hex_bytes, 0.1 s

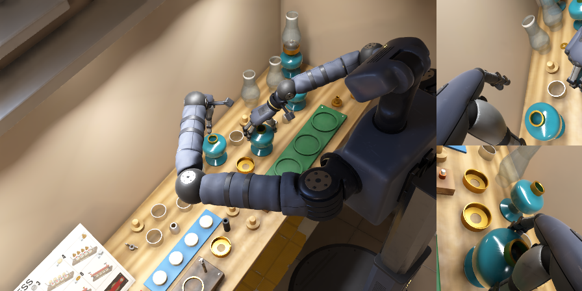R 15 1381 1091, 0 100 0, -98 0 -21, 92, tips 15 -6 124, 24 101 125, 6 102 125, -10 40 60, -21 40 54. L -166 1213 1045, 0 100 0, -4 0 -100, 96, tips 15 12 123, 24 -105 124, 6 -106 125, -10 -40 66, -21 -39 60. Base. Camera 1479, -9 79 60, 99 11 0

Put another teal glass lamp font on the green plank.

7FF7FD7C080080080031880080080080080080080080080080280C7E07FC8117E77E67DB8FB8058017CE000800800800800800800800800800800800800800800800800800800
